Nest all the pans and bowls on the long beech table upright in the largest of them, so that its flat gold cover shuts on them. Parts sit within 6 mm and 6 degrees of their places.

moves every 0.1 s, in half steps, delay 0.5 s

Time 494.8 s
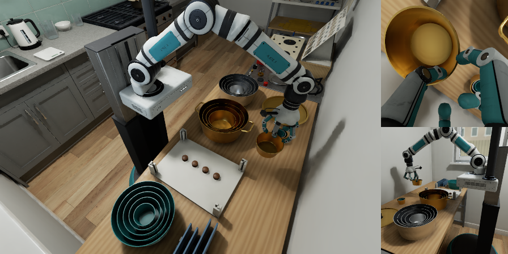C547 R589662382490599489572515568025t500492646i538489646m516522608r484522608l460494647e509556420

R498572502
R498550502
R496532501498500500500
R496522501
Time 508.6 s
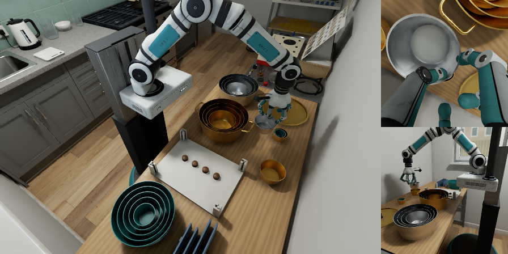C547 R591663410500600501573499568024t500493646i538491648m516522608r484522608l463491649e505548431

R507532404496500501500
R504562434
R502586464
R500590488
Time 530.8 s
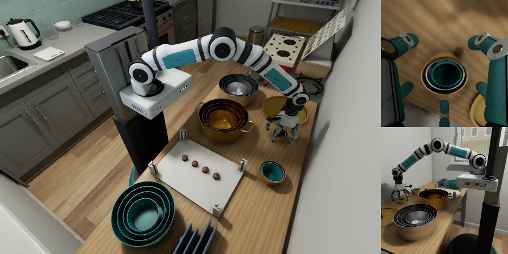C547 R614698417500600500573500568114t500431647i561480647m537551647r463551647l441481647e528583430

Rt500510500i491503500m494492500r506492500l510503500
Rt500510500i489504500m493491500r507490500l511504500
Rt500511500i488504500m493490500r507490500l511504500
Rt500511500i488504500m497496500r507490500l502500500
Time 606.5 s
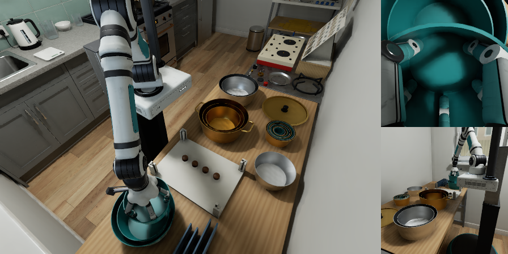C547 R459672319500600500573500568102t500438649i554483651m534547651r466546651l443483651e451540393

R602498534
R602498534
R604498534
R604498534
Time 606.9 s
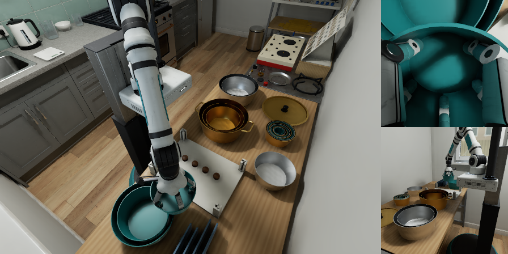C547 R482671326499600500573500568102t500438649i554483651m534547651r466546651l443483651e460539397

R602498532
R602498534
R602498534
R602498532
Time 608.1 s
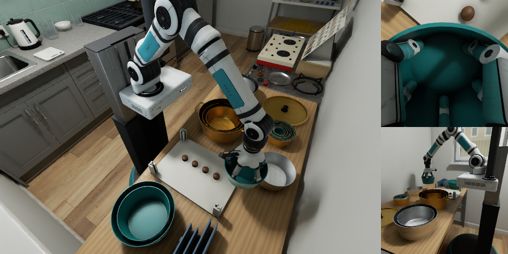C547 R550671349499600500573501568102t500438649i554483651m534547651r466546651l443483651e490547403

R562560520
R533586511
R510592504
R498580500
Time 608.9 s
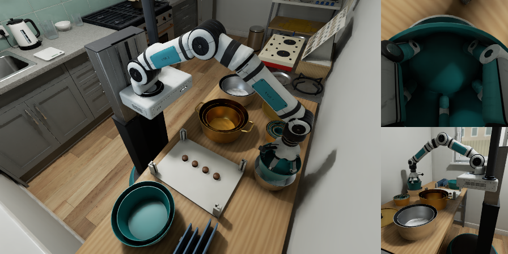C547 R588684361499600500573501568102t500438649i554483651m534547651r466546651l443483651e512569405

R496510499
hold
hold
Rt500497498i513496496m508511496r495507496l487494495
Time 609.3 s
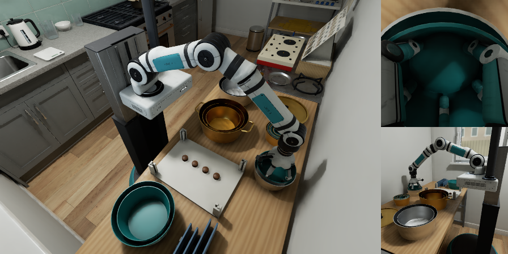C547 R588698361500600500573500568102t500438649i554482651m534547651r466546651l443483651e515577403

Rt500501498i510497496m506508496r498505496l490495495
Rt500504498i507498496m504506496r499503497l492496496
Rt500506498i506498497m504505497r499502498l493496497
R498500500t500504499i504499498m502503498r500500499l495497498
Rt500505500i501499499m501500499r502498500l498498499
Rt500505501i498500500m499498500l501499500
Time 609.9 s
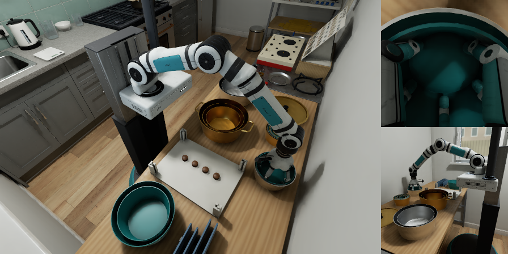C547 R588701361500600500573500568100t500438649i553483651m533546651r467545650l444483651e516578403

Rt500505500m498498500r501499500l503500500
Rt500506499i490503498m494492498r506492498l510502498
Rt500518496i474508493m484478493r515479493l527508493
Rt500500501i501500500m500501500r499501500l501500500
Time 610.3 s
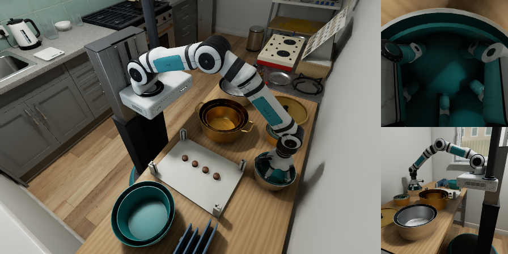C547 R588701361500600500573501568090t500445646i549484647m531542647r470541646l449485647e516578403

Rt500495501l493498502
hold
hold
Rt500499500
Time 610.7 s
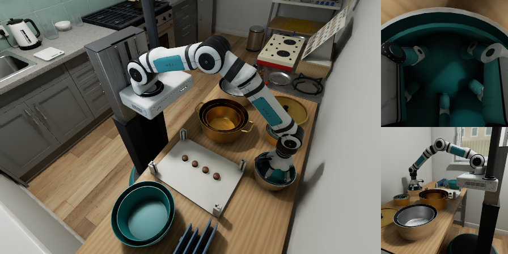C547 R588701361500600500573500568081t500451646i546485646m529539646r472539646l453485647e516579402

R494498497
hold
hold
hold
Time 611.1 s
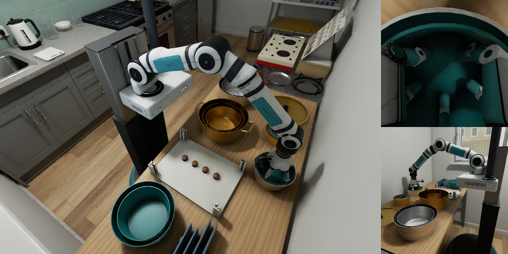C547 R588701361500600500573500568079t500452647i545486646m527538646r473538646l455486647e516579402

R498466500t500496500i504499500m503503500r498503500l496499499
R498434502t500493500i507498500m505506500r495506500l493498499
R504412513t500490500i510497500m506508500r494509500l490497500
R510412530t500489500i511496500m507509500r493510500l489496500
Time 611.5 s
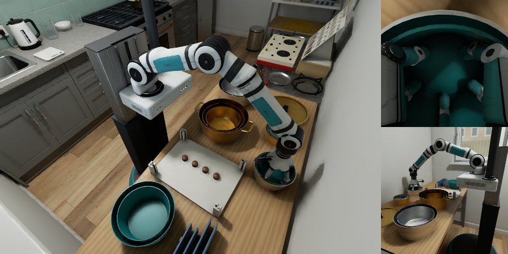C547 R588701360500600500573500568082t500451647i547485646m528540646r471539646l453485647e516578402

R523434558t500489500i511496500m507509500r493510500l489496500
R536462583t500489500i511496500m507510500r493510500l489496500
R542484594t500489500i511496500m507510500r493510500l489496500
R542494596t500489500i511496500m507510500r493509500l489496500
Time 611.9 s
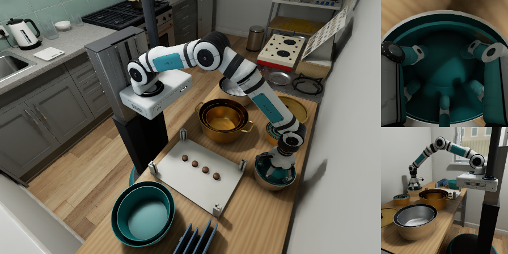C547 R588694361500600500573500568088t500447647i550484646m530542646r470542646l450484646e514574403

R539498597t500488500i511496500m507509500r493509500l489496500
R539498597t500488500i511497500m507509500r493509500l489497500
R542498596i511497500m507509500r493509500l489497500
R542498594t500493500i508498500m505507500r495507500l492498500
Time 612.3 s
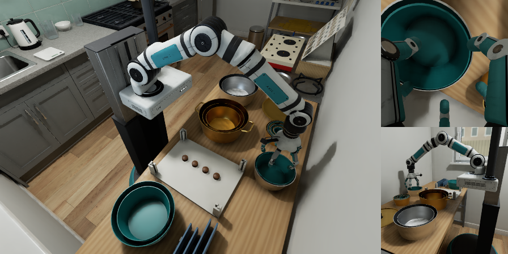C547 R593681372500600500573500568115t500434647i562480647m538553646r461553646l438480647e513566411

R537498587
R531500576
R520504554
R509512532
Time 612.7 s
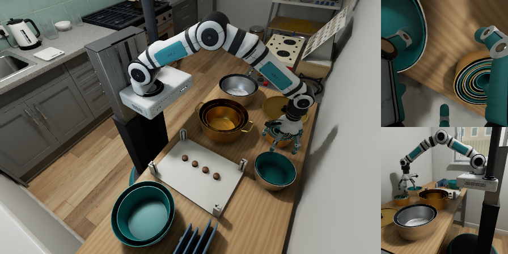C547 R602680393500600500573500568145t500419647i576475647m547565647r453565647l424475647e517567421

R504508513
hold
hold
hold
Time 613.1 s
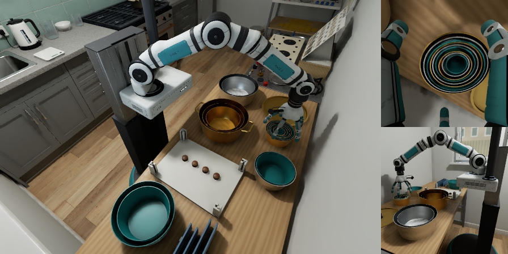C547 R611680412500600499573500568158t500412647i584473647m552572647r448572647l416473647e522570429

R496516499
R496534499
R496538497
R498528498
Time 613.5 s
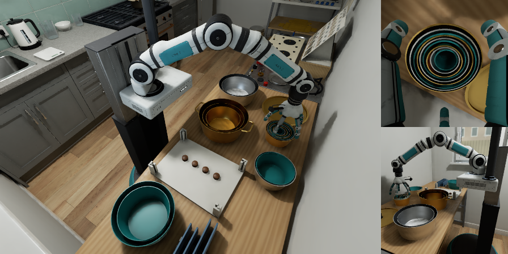C547 R613682417500600500573500568158t500412647i584473647m552572647r448572647l416473647e523572431

R498522500
R498518502
R498510500
R496502499
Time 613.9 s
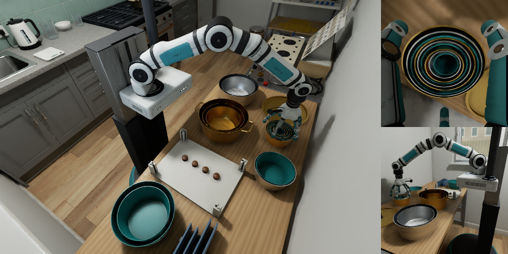C547 R612687417500600500573500568158t500412647i584473647m552572647r448572647l416473647e524574431

hold
hold
Rt500502500i499500500m499499500r501499500l501500500
Rt500506500i495501500m497496500r503496500l505501500
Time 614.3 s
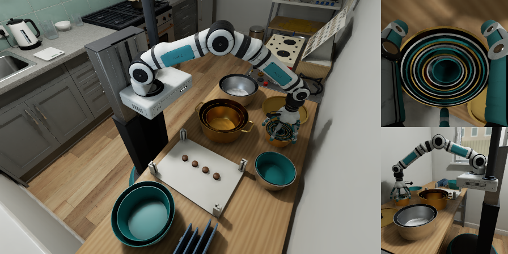C547 R613692417500600500573500568158t500412647i584473647m552572647r448572647l416473647e525577430

Rt500509500i492502500m495493500r505493500l508502500
Rt500510500i490503500m494492500r506492500l510503500
Rt500509500i490503500m494491500r506492500l510503500
Rt500497500i500501500m499499500r501499500l501500500
Rt500510503i481506503m487483503r513483503l520507503
Rt500526503i460513501m474465501r525465501l541514501
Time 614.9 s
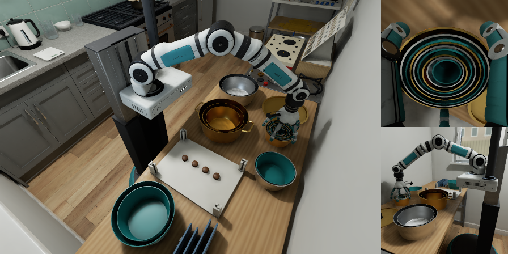C547 R612692416500600500573500568154t500416647i581474647m550569647r450569647l419474647e525577430

Rt500539501i445518495m466453495r534453495l555519495
Rm466454495
Rt500537500l554519495
hold
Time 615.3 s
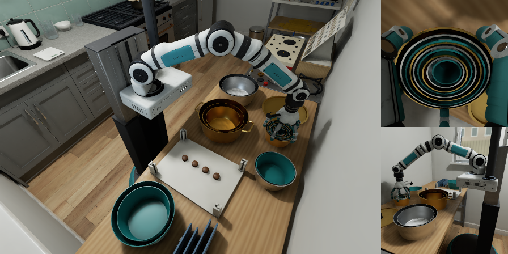C547 R612693416500600500573500568146t500419647i576475646m548565646r453565646l423475646e526577430

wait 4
Ri447516495
R498494500
hold
hold
R496482499
R496470499
R498456500t500536500i446515494
R498446500
R498450500
R496462499
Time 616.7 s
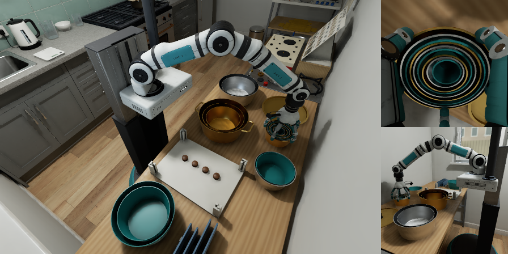C547 R612693416500600500573500568141t500421648i574476647m547563647r454563647l425475647e526577431

R496478499
hold
hold
R498494502500498500500
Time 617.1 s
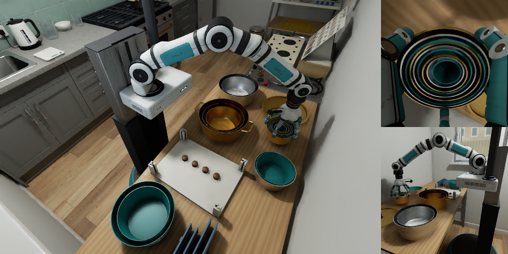C547 R613685416500600500573500568141t500421648i574476647m547563647r454563647l425475647e524573431

hold
R496494499500500500500
hold
hold
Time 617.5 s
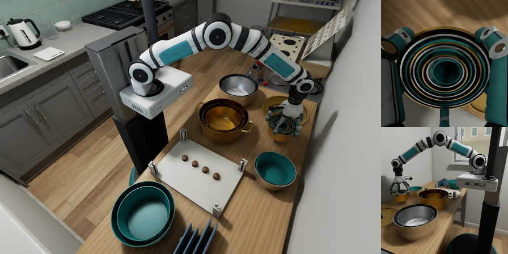C547 R612681416500600500573500568141t500421648i574476647m547563647r454563647l425475647e522571431

hold
R496494499
Ri446514494m465455494r532453494
hold
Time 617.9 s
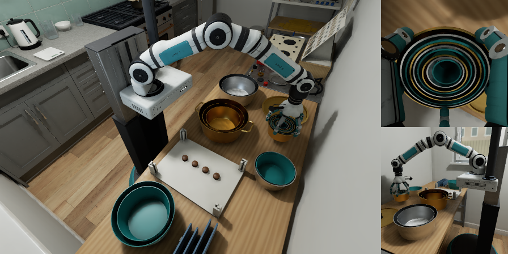C547 R613681416500600500573500568141t500421648i574476647m547563647r454563647l425475647e523571431

hold
R496474497
R495452493
R486436475
R473436453
R465452428
R457476412
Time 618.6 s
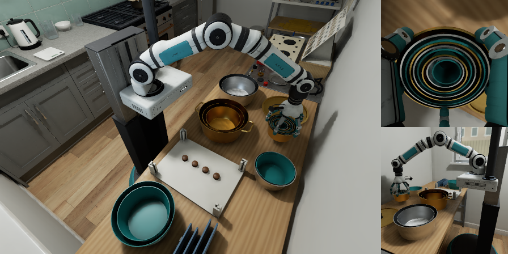C547 R612681416500600500573500568141t500421648i574476647m546563647r454563647l425475647e523571431

R454490404
R454494404
R454492406
R452494405
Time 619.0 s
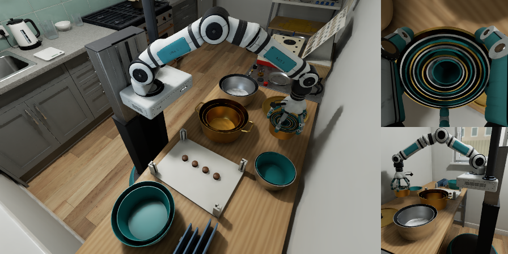C547 R610671411500600500573500568141t500421648i574476647m546563647r454563647l425475647e518565429

R452494405
R454498408
R459512415
R463532425
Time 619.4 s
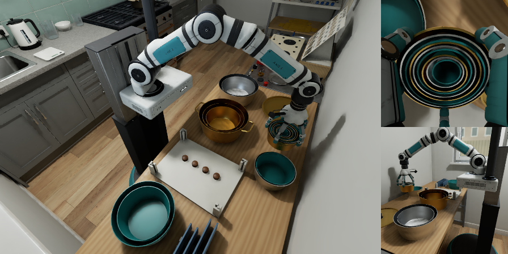C547 R601668391500600500573500568141t500421648i574476647m546563647r454563647l425475647e514561420

R477550454t500535500i446513494l554520494
R490558484
R496548499
R498532502
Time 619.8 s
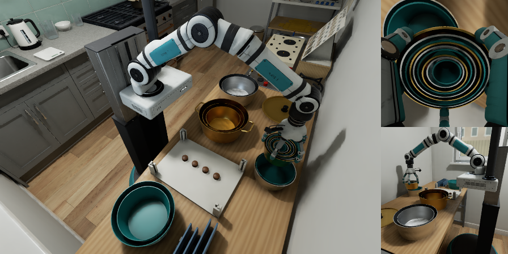C547 R592668371500600500573500568141t500421648i574476647m546563647r454563647l425475647e509561411

R498520500
R496514501
R496504501
hold
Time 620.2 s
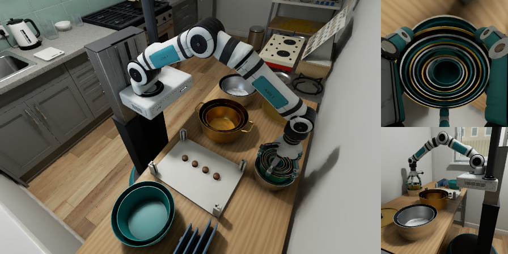C547 R587679360500600500573500568141t500421648i574475647m546563647r454563647l425475647e510566405

R498494500
hold
R498498500t500526502i458510499m473466499r525464499l542516499
Rt500509501i486503502m491488502r508488502l514505502
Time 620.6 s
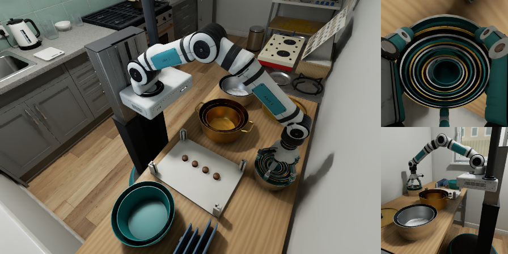C547 R587686360500600500573500568141t500421648i574475647m547563647r454563647l425475647e512570404

Rt500499500i500500501m500500501r500500501l500500501
Ri501500500m500501500r500501500l499500500
Rr500501500
Rt500500501i499500500m500500501l501500500
Rt500496500i504499500m502503500r498503500l496499500
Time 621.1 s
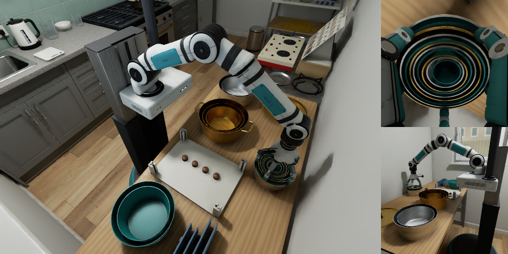C547 R587687360500600500573500568141t500421648i574475647m547563647r454563647l425475647e512570404

Rt500494499i506498500m503505500r496505500l494499500
hold
Rl498500500
hold
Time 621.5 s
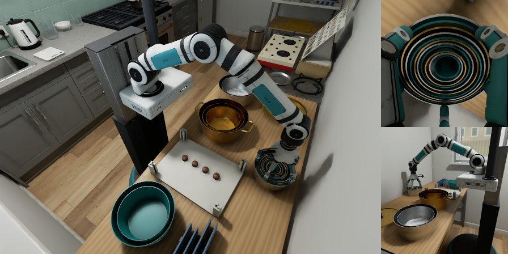C547 R587686360500600500573500568144t500420648i576475647m547564647r453565647l423474647e512570404

R496498499
hold
hold
hold
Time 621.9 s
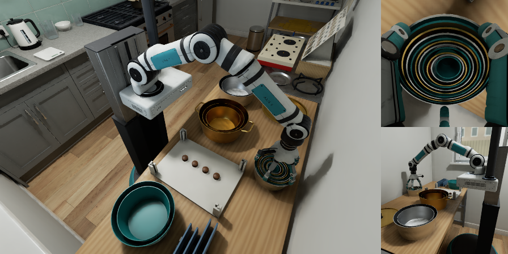C547 R587686360500600500573500568155t500414647i581473647m550569647r450569647l418473647e512570404

R495466503t500504500i498501500m498498500r502498500l503501500
R493436509t500508500i495502500m496495500r504495500l506502500
R479424533t500510500i492503500m495492500r506493500l509503500
R461436557t500510500i491503500m494491500r506492500l510503500
R449458577t500507500i491503500m494491500r506491500l510504500
R444484588t500505500i491503500m494491500r506491500l510504500
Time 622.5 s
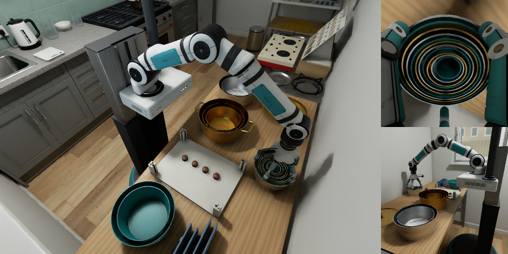C547 R587686360500600500573500568156t500413647i581473647m550569647r449570647l418473647e512570404

R441496594t500505500i491503500m494491500r506491500l511504500
R441498594t500506500i491503500m493491500r506491500l511503500
R441498594t500507500i491503500m494492500r506491500l510503500
R441498592t500507500i491503500m497497500r503497500l504501500
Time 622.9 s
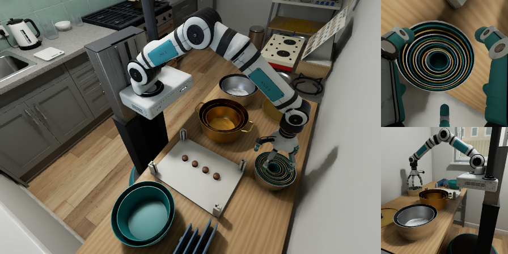C547 R583673367500600500573500568137t500424647i573476647m545562647r455562647l427476647e506558410

R441498592t500508500i497501500m498497500r503497500l504501500
R441498594t500508500i497501500
R441498594t500501500i494502499m496494499r504494499l507502499
R441498594t500512499i477508496m486481496r514480496l522507496
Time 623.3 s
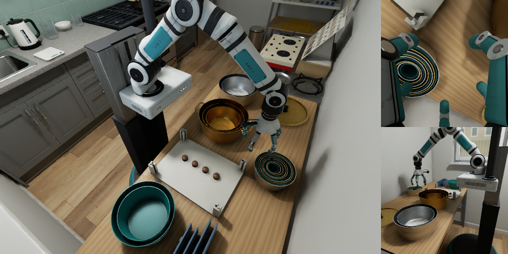C547 R571671386500600499573500568115t500431647i563479647m538551647r462552647l439481647e498545420

R441498594t500502500i499501500m500501500r500500499l499500500
R441498592m503505501r497505501l494498501
R445500582i511496501
R453502570
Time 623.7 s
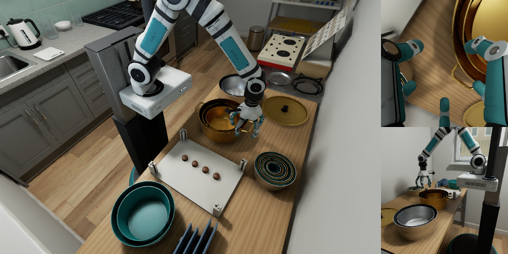C547 R558671407500600499573500568101t500441647i556482647m534547647r466547647l445482647e489537429

R469512546
R484522524
R495516507
R498506502
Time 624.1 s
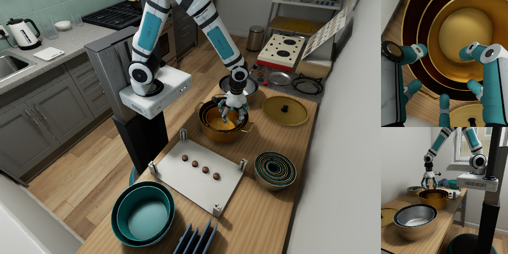C547 R546671427500600499573500568088t500445647i548485647m530541647r470541646l451484646e480531438

hold
hold
hold
hold
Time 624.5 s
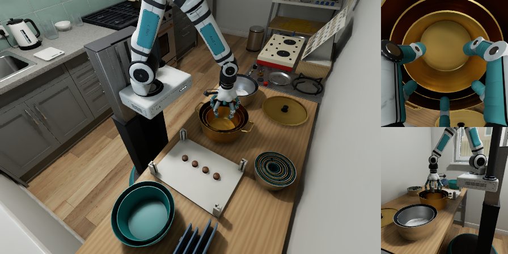C547 R539674438500600499573500568096t500444647i554482647m533545647r467546647l446482647e477530442

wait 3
R498514500
R500534500
R500552500
R500564498
R498570498
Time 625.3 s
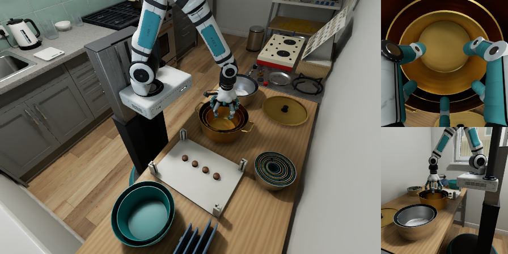C547 R539675438500600500573500568096t500444647i554482647m533545647r467546647l446482647e478530442

R498572500
R498564500
R498554500
R496536499
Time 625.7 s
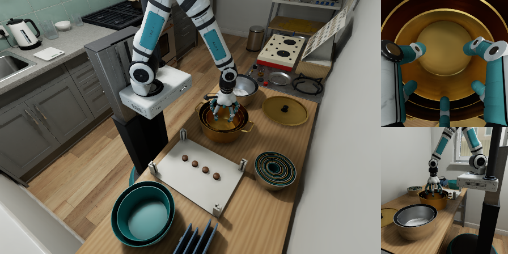C547 R539682438500600500573500568096t500444647i554482647m533545647r467546647l446482647e485533441

R496522501
hold
R498502500
hold
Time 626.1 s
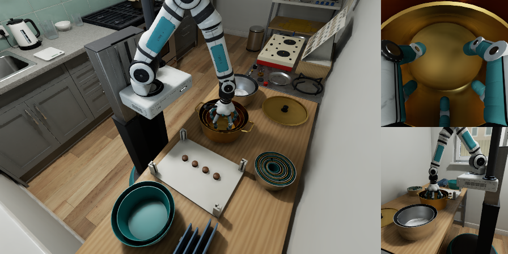C547 R540697438499600500573500568096t500444647i554482647m533545647r467546647l446482647e498541440

hold
Rt500498500i502500500m502502500r498501500l498500500
Rt500494500i505499500m504505500r496504500l495499500
Rt500491500i508498500m505507500r495507500l492497500
